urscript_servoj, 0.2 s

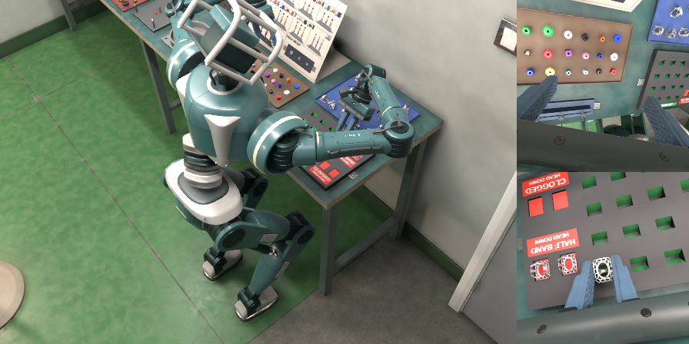R joints 88 37 -95 97 -62 102 -119, 356 -154 48, -58 -1 -82, 0 100 -1, 22. L joints 83 68 -55 118 -66 101 -130, 360 243 197, -1 -33 -94, -10 -94 33, 110. Torso joints 266. Base. Camera -522 -972 1343, 34 52 -78, 79 -61 -7
servoj([1.5391, 0.6500, -1.6632, 1.6919, -1.0798, 1.7762, -2.0703]) # right
rq_move(203) # right
servoj([1.4444, 1.1840, -0.9526, 2.0578, -1.1475, 1.7631, -2.2652]) # left
rq_move(0) # left
set_torso([0.266])
set_base([0.000, 0.000, 0.0000])

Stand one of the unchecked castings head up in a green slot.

servoj([1.5184, 0.6472, -1.6702, 1.6845, -1.0982, 1.7619, -2.0817]) # right
rq_move(213) # right
